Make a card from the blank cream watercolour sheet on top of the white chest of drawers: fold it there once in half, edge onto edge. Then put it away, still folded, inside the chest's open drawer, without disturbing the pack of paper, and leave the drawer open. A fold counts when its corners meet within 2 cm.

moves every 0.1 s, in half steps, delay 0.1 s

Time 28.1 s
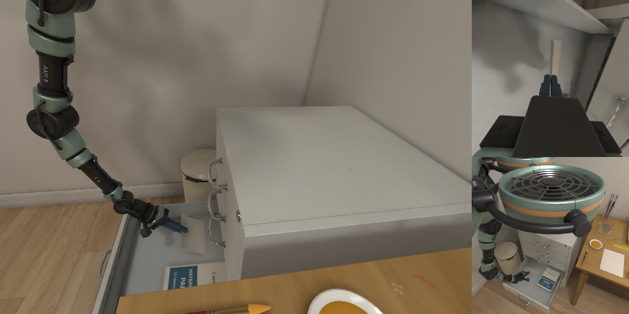C535 R463682380571570511569428511002e391567376

hold
hold
hold
R498498500499500513513
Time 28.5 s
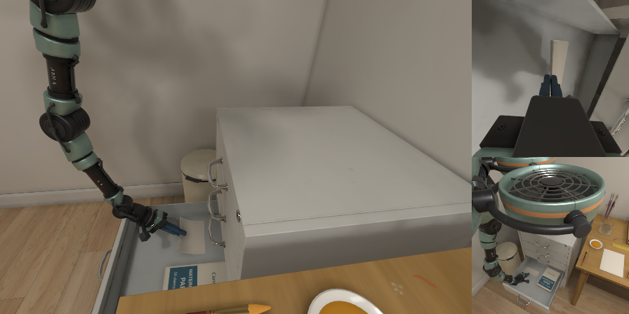C535 R462685380571570511569428511002e396568377

R494496499497500523528
R491494498495500528500
R491494496495500530525
R491486496495500530500
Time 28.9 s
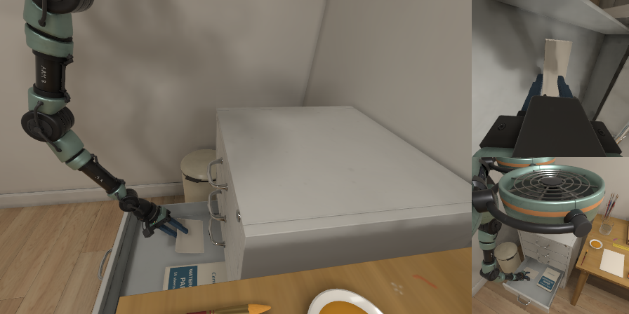C535 R460684380558581509580442513037e389566372

R489472497495500528506
R487448497496502524500
R487426497497502523500
R487414497497500523500
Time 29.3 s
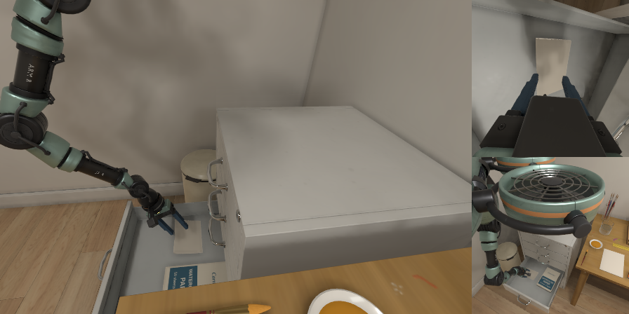C535 R458675379540591506590459514050e387561356

R487410499496498524500e487470454
R485408499496500524500e488476466
R487412497497500523500e493480473
R489424497497500521500
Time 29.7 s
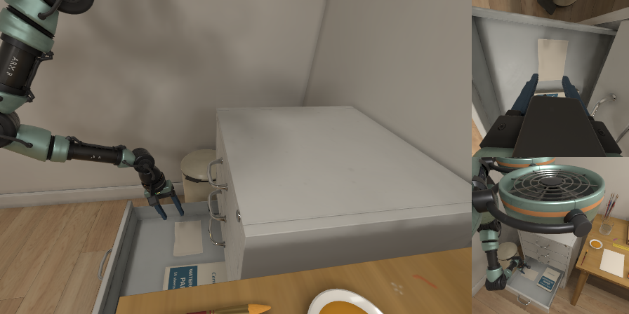C535 R454655379523597503596477515050e384555345

R491440498498500517500
R495468497498500509500
R500492498
hold
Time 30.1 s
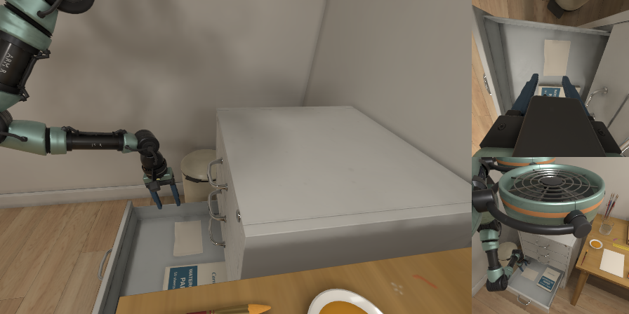C535 R453644379513599502598486516050e384552341

hold
hold
hold
hold
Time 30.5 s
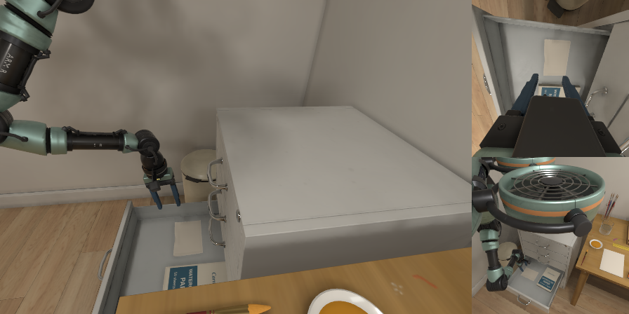C535 R453644379513599502598486516050e384553342

hold
hold
hold
hold
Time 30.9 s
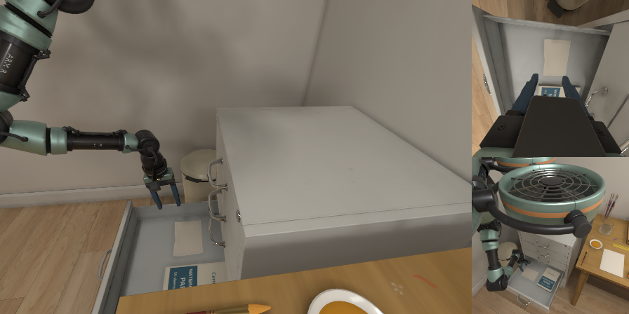C535 R453644379514599502598486515050e384553342

done
